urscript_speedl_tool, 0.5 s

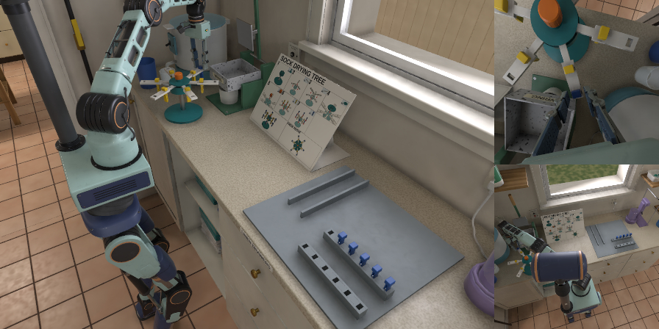R -208 611 1460, 0 100 0, -85 0 52, 36. Base. Camera 793, 0 63 78, 100 0 0

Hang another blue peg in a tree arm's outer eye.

speedl(in_tool([0.013, -0.021, -0.092, 0.00, 0.00, 0.00]), a=5)
rq_move(188)
set_base([0.000, 0.000, 0.000])
